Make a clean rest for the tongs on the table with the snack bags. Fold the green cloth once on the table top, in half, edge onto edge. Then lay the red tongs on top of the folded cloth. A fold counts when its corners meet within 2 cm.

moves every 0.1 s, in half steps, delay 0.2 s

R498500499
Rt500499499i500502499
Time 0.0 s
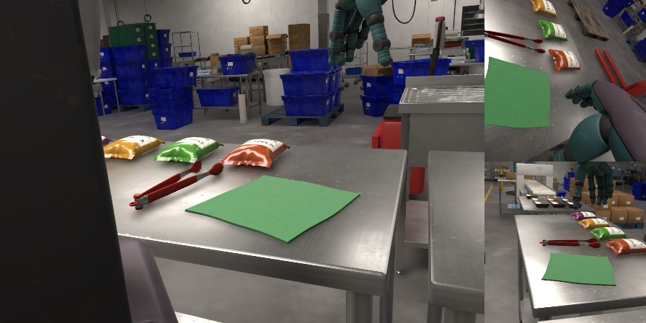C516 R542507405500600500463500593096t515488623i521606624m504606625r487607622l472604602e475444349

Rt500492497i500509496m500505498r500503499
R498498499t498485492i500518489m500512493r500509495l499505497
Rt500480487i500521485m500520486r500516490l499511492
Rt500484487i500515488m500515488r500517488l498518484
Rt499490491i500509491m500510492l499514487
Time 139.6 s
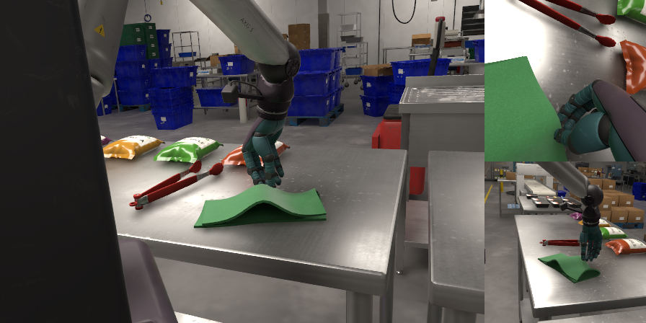C516 R507566441520594471446535577006t515536625i522560627m504553625r487548622l473551609e470455382

Rt500498500i499499499m500505501r500507501l498505501
Rt500490500i500508500m500513501r499516501l498515501
Rt500485500i500513499m500514500r500519500l500522500
Rt500487499i500513499m500513499r501520500l501515499
Rm500510500r501511499l501511499
Rr501506499l501506499
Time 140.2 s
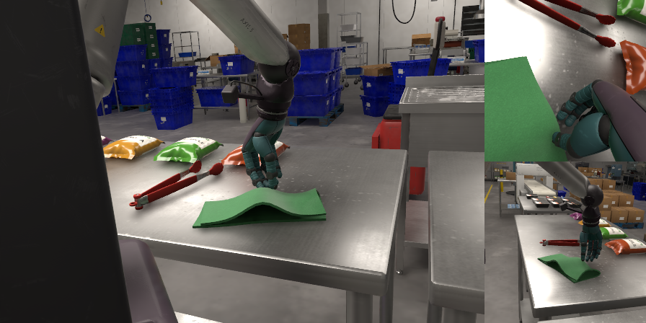C516 R507566441520594471446535577027t515525625i521568626m504566625r487565622l471568610e470455382

R499498497r500502499
Rm500501500
hold
R498498499504502502500
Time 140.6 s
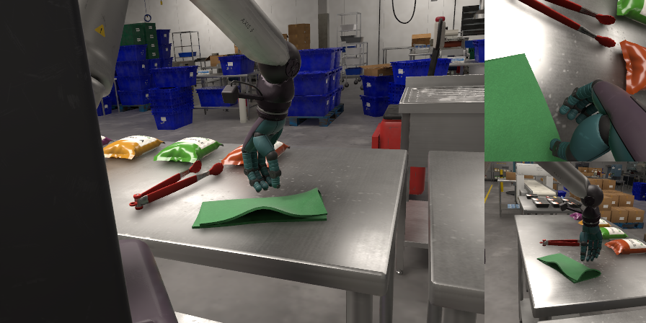C516 R507566441520594471446535577038t515520624i521573625m504574626r488574621l473576609e470455382

R496496512511504506500
R492494523521508511500
R491490534529510518500
R487484536534512521500
R489470533536512522500e526492473
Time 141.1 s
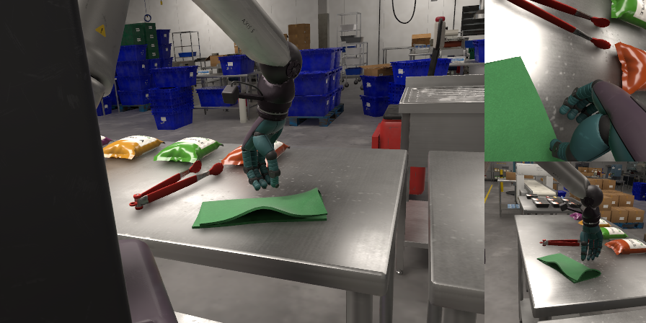C516 R506566443515596478447527581038t515520624i521573625m504574625r488574621l473576609e472455381

R489454526536510522500
R489440503530506516500
R491428479521504511500
R489424453
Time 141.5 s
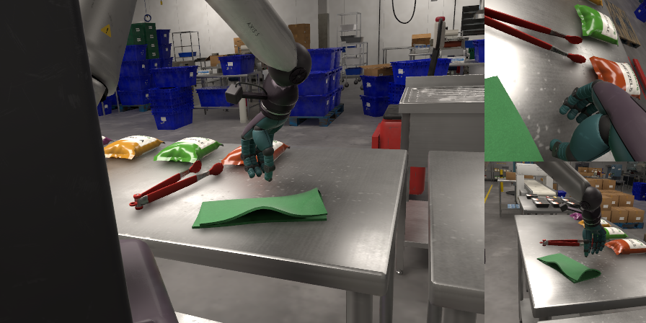C516 R504561450502600497451504587038t515520624i521573625m504574625r488574621l473576609e476453375

R489422435505502503500
R487424427
R490428426
R489436435
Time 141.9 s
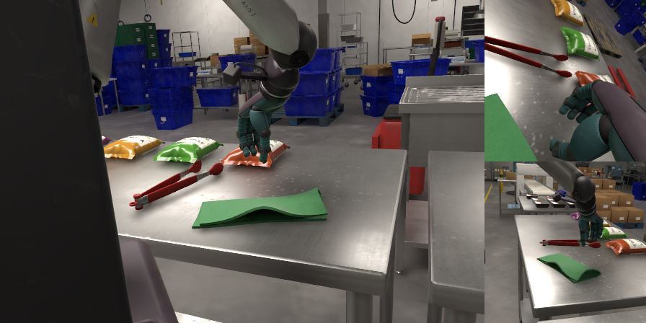C516 R502548443499600504452496588038t515520624i521573625m504574625r488574621l473576609e470446364

R493448446
R496466466
R499482481
R499494493
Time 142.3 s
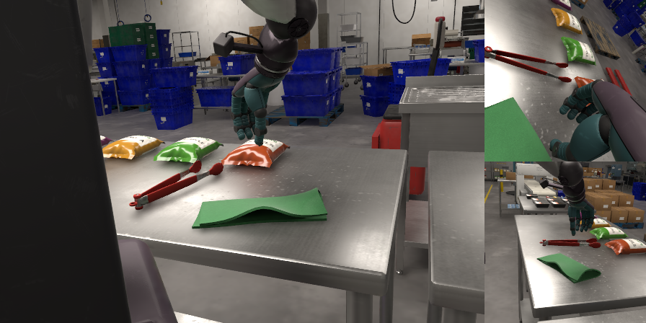C516 R501538433499600504452496588038t515520624i521573625m504574625r488574621l473576609e464442354

hold
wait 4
R501498498
hold
hold
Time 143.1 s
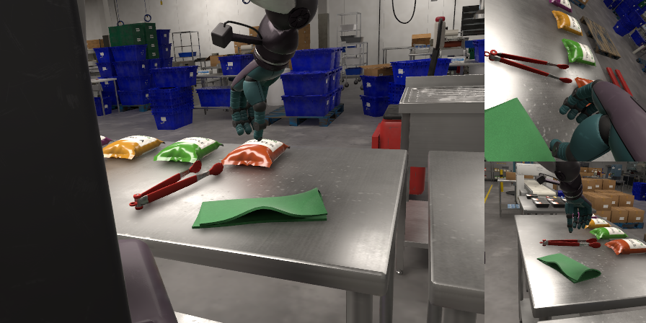C516 R501537431498600504452496588038t515520624i521573625m504574625r488574621l473576609e464442354

R481500515500492500500t500488500i500512500m500512500r500512500l500512500
R458502532500484500500t500476500i500524500m500523500r500521500l500519498
R429504555498474499500t500477500i500523500m500522500r500520500l500518497
R412504571498468499500r500514500
R399504582498464499500l500505498
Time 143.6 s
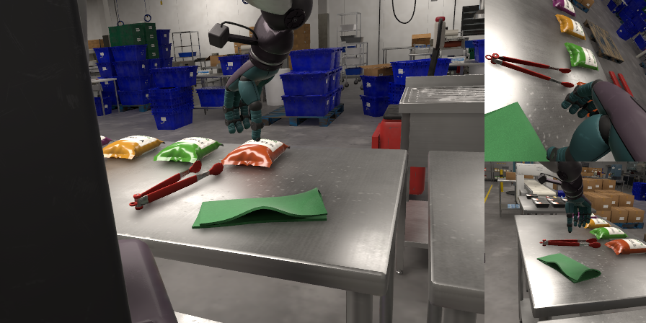C516 R495537435498600503446496584078t515500625i521594626m504593626r487593622l472594607e464442356

R395504586498462499500
R392504587499460497500
R392504587499460497500
R393510585499460497500
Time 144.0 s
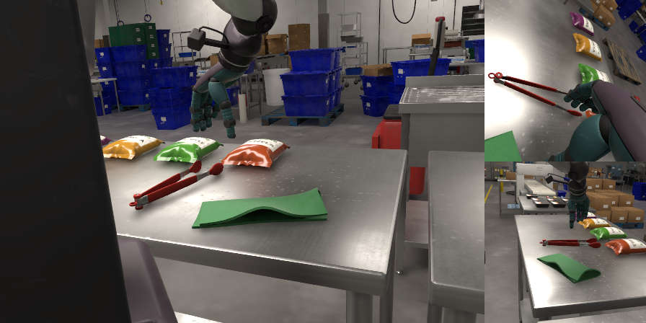C516 R478538450499600502429498570088t515495624i521599625m504598626r487599622l472599605e465445364

R398520579498460499500
R423546559498472499500
R451568537500484500500
R478576515
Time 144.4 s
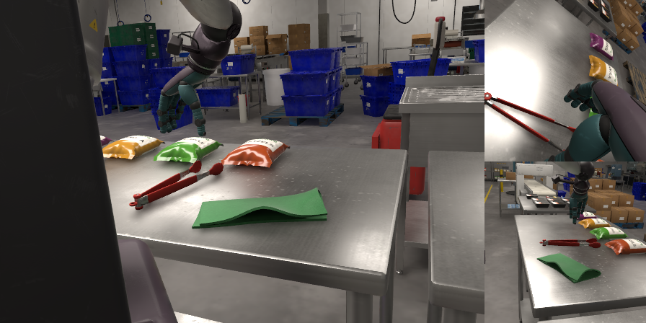C516 R462541463500600500415500553088t515495624i521599625m504598626r487599622l472599605e465450376

R491566504
R498544499
hold
hold
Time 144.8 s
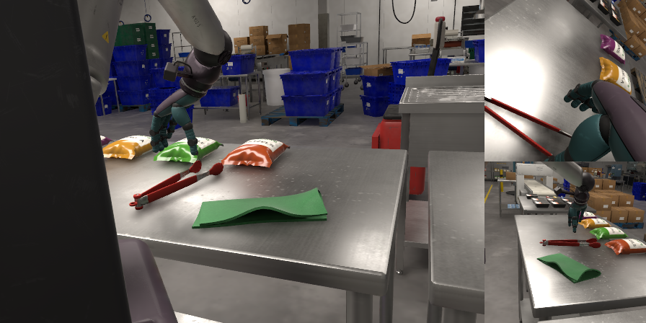C516 R459553466500600500414500551088t515495624i521599625m504598626r487599622l472599605e467454382

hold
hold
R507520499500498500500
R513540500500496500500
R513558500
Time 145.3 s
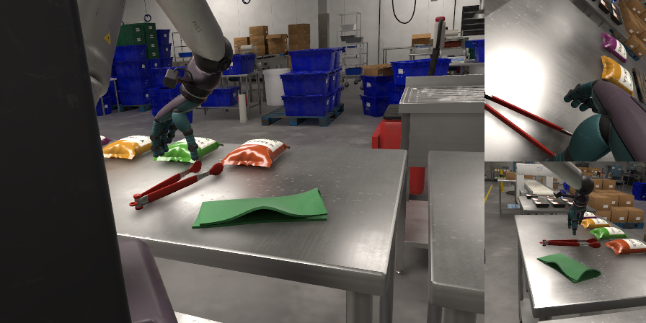C516 R459554466500600500414500550088t515495624i521599625m504598626r487599622l472599605e467455383

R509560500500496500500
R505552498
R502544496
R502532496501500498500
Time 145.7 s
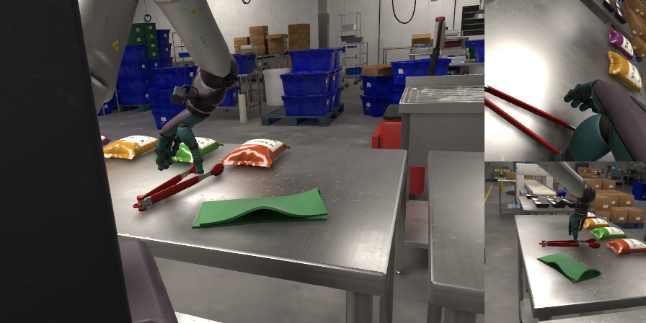C516 R461564466500600500412500548088t515495624i521599625m504598626r487599622l472599605e471459388

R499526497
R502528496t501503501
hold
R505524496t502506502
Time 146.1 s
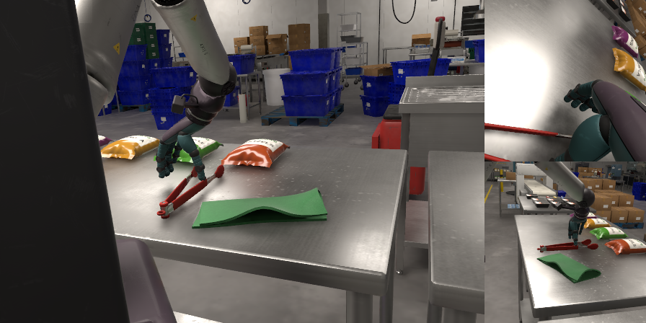C516 R460566466502600500413502548092t514491623i521599625m504598626r487599622l472599605e470460389

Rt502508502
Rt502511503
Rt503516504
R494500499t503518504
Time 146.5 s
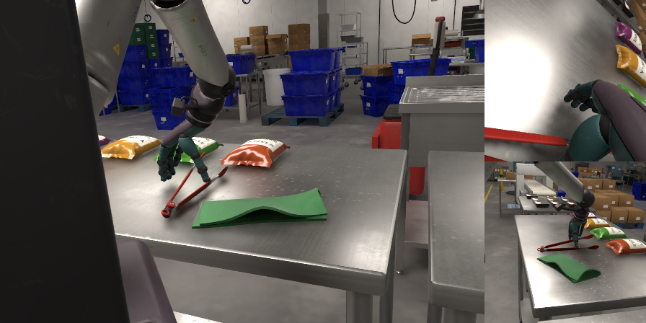C516 R462569466503600499413503549096t514485622i521599625m504598626r487599622l472599605e470461390

R499482497t501510502
R500464496
R499446497t500505501
R502438496t499496499
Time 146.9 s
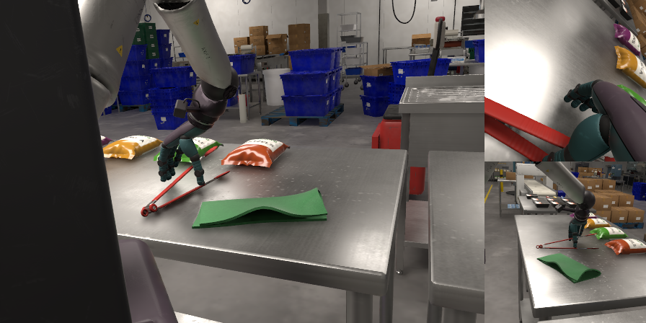C516 R461567466501600500412501548081t517502626i521599625m504598626r487599622l472599605e471460389

R504442497t498493499
R504454497t499493499
R501472498t499496499
hold
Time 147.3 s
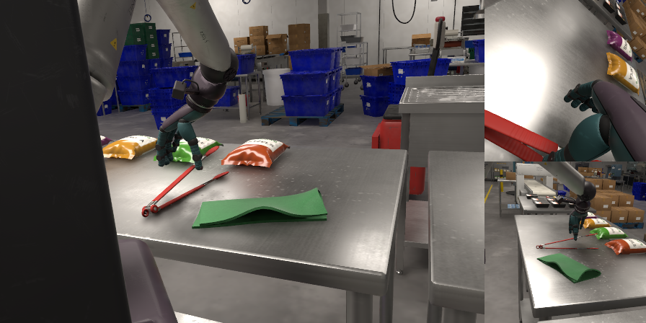C516 R461557466500600500413500548087t515496625i521599625m504598626r487599622l472599605e469457385

hold
hold
hold
R515506492500488500500
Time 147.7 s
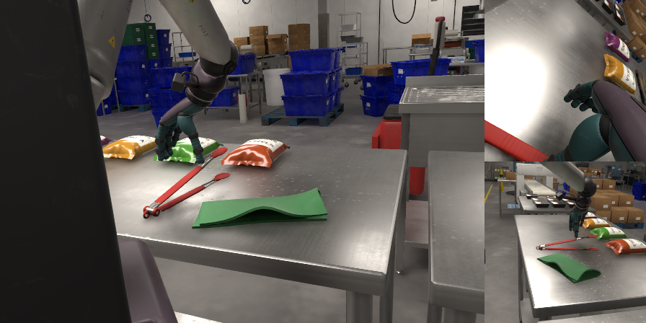C516 R461556466500600500412500548088t515495624i521599625m504598626r487599622l472599605e469456384

R530514487499478502500e516518517
R541526483499470502500
R537534486500470500500
R525540488
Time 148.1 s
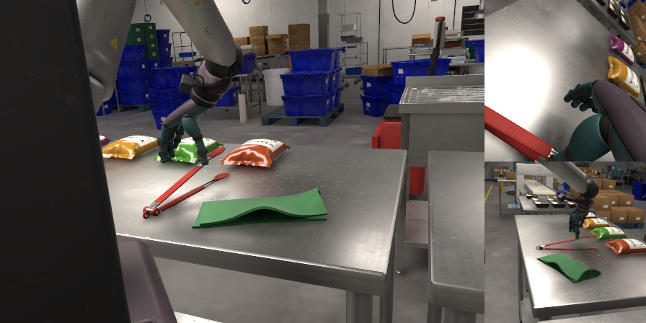C516 R465558465500600500408500540088t515495624i521599625m504598626r487599622l472599605e471458386

R514542491500490500500
R505540496
R502536496
R499528497
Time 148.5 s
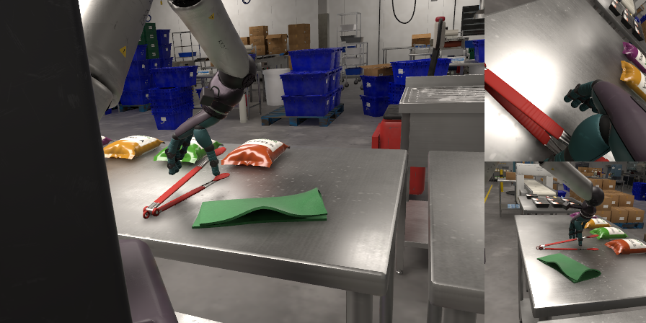C516 R468565463500600500405500531088t515495624i521599625m504598626r487599622l472599605e475463390

R499520497
R499512497
hold
hold
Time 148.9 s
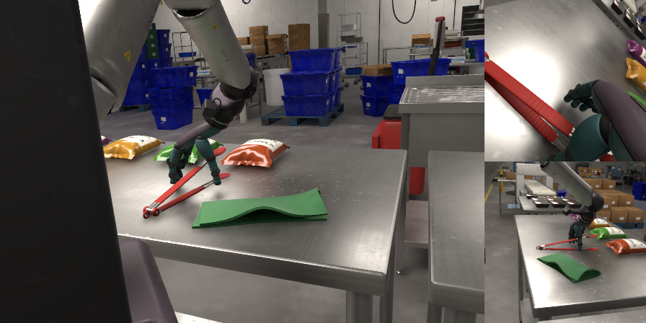C516 R468569463500600500405500531088t515495624i521599625m504598626r487599622l472599605e476464391

hold
Rt500506500i500494500m500495500r500495500l500496502
Rt500512500i500488500m500489500r500489500l500491504
Rt500511500i500488500m500489500r500489500l500490504
Rt500511500i500488500m500488500r500489500l500489502
